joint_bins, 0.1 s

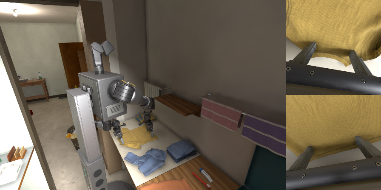R joints 58 -16 -116 37 -54 -14 -14, 505 23 16, 13 -4 -99, 31 95 0, 108. L joints -22 11 -46 110 49 -70 -17, 223 131 16, 21 -5 -98, -24 -97 0, 85. Torso joints 904. Base. Camera -330 -919 874, 60 73 -33, 76 -64 -5

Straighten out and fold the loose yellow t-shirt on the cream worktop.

127 127 128 122 128 131 127 249 128 128 126 128 130 128 127 198 128 128 128 128
